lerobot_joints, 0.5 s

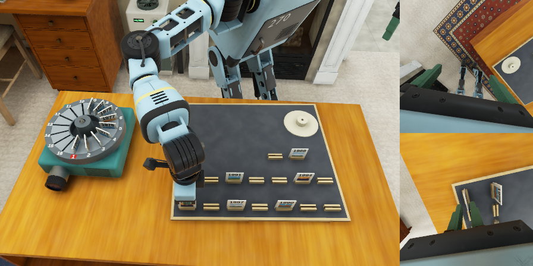R joints 98 82 -79 76 -91 85 -62, 430 -639 86, 0 0 -100, -83 56 1, 18. L joints 124 37 -75 114 108 -106 80, 407 145 284, 0 0 -100, 0 -100 0, 110. Torso joints 440. Base. Camera 736 -804 818, -50 34 -80, 56 83 0
{"right_j1.pos": 97.7, "right_j2.pos": 81.7, "right_j3.pos": -79.5, "right_j4.pos": 75.7, "right_j5.pos": -90.9, "right_j6.pos": 85.4, "right_j7.pos": -62.4, "right_grip.pos": 16, "left_j1.pos": 124.1, "left_j2.pos": 36.9, "left_j3.pos": -74.9, "left_j4.pos": 113.5, "left_j5.pos": 107.6, "left_j6.pos": -106.0, "left_j7.pos": 80.4, "left_grip.pos": 100, "t1.pos": 440.0, "forward.pos": 0.0, "left.pos": 0.0, "turn_left.pos": 0.0}

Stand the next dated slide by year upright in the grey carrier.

{"right_j1.pos": 95.5, "right_j2.pos": 82.0, "right_j3.pos": -80.3, "right_j4.pos": 76.2, "right_j5.pos": -90.9, "right_j6.pos": 82.0, "right_j7.pos": -62.2, "right_grip.pos": 14, "left_j1.pos": 124.1, "left_j2.pos": 37.0, "left_j3.pos": -74.9, "left_j4.pos": 113.5, "left_j5.pos": 107.6, "left_j6.pos": -106.0, "left_j7.pos": 80.3, "left_grip.pos": 100, "t1.pos": 440.0, "forward.pos": -0.1, "left.pos": -0.1, "turn_left.pos": 0.0}
